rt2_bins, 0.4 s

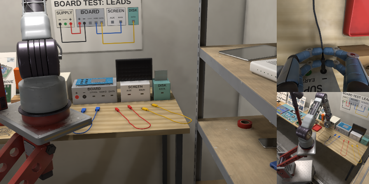R 490 505 839, -8 7 -99, -73 67 11, 1, tips 18 -8 131, 18 9 130, -18 12 131, -18 -12 131. Base. Camera -303 -957 1437, 68 66 -33, 69 -72 -3

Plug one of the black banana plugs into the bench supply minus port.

0 128 129 128 128 128 128 255 128 133 123 128 119 121 128 118 121 128 139 121 128 128 128
